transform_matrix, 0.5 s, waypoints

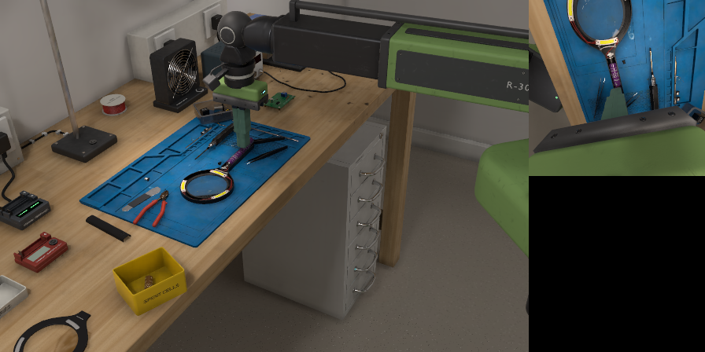R 521 537 40, 0 0 -100, 67 74 0, 0. Camera -670 744 748, 81 -17 -55, -23 -97 -4
matrix: -0.743 0.669 -0.003 0.521 0.669 0.743 0.003 0.537 0.005 0.000 -1.000 0.040; gripper: 0.000

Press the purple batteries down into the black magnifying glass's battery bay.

matrix: -0.743 0.669 -0.005 0.517 0.669 0.743 0.004 0.539 0.006 0.000 -1.000 0.037
